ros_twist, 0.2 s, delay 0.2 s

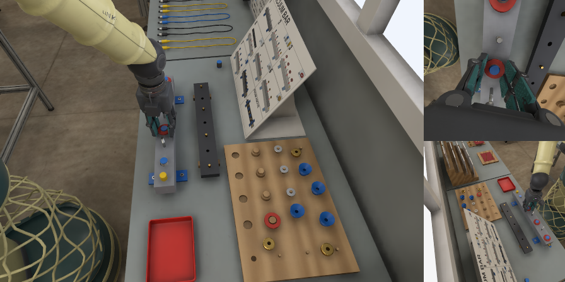R 628 -185 76, 0 0 -100, 79 -61 0, 35. Camera 485 -692 668, 31 52 -80, 84 -54 -3

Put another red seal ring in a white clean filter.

twist: {linear: {x: 0.000, y: 0.000, z: 0.000}, angular: {x: 0.00, y: 0.00, z: 0.00}}
gripper: {position: 0.000}
